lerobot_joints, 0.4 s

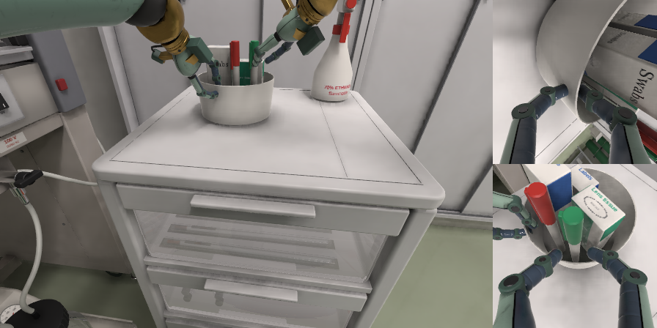R joints -36 82 36 122 -125 39 -59, 431 -332 771, 74 10 -67, 15 -99 2, 20, tips 0 -15 96, 0 15 97. L joints 79 -19 -72 46 -111 51 -9, 475 -266 728, 18 -64 -75, 34 -67 66, 4, tips 0 6 96, 0 -8 97. Torso joints 189. Camera 112 -56 838, 67 -51 -54, -60 -80 0
{"right_j1.pos": -35.7, "right_j2.pos": 82.2, "right_j3.pos": 36.0, "right_j4.pos": 122.4, "right_j5.pos": -125.1, "right_j6.pos": 39.4, "right_j7.pos": -58.8, "right_grip.pos": 23, "right_thumb_x.pos": 0.0, "right_thumb_y.pos": -15.5, "right_thumb_z.pos": 96.1, "right_index_x.pos": 0.0, "right_index_y.pos": 15.0, "right_index_z.pos": 96.8, "left_j1.pos": 78.8, "left_j2.pos": -19.1, "left_j3.pos": -72.4, "left_j4.pos": 46.0, "left_j5.pos": -111.2, "left_j6.pos": 51.4, "left_j7.pos": -8.5, "left_grip.pos": 4, "left_thumb_x.pos": 0.0, "left_thumb_y.pos": 6.2, "left_thumb_z.pos": 96.3, "left_index_x.pos": 0.0, "left_index_y.pos": -8.4, "left_index_z.pos": 96.6, "t1.pos": 189.3}

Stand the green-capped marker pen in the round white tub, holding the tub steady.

{"right_j1.pos": -33.5, "right_j2.pos": 71.4, "right_j3.pos": 52.9, "right_j4.pos": 130.4, "right_j5.pos": -112.2, "right_j6.pos": 57.5, "right_j7.pos": -70.8, "right_grip.pos": 24, "right_thumb_x.pos": 0.0, "right_thumb_y.pos": -15.6, "right_thumb_z.pos": 96.1, "right_index_x.pos": 0.0, "right_index_y.pos": 14.3, "right_index_z.pos": 96.7, "left_j1.pos": 78.6, "left_j2.pos": -19.2, "left_j3.pos": -72.4, "left_j4.pos": 45.8, "left_j5.pos": -111.1, "left_j6.pos": 51.2, "left_j7.pos": -8.7, "left_grip.pos": 13, "left_thumb_x.pos": 0.0, "left_thumb_y.pos": 10.8, "left_thumb_z.pos": 96.4, "left_index_x.pos": 0.0, "left_index_y.pos": -13.3, "left_index_z.pos": 96.5, "t1.pos": 189.7}
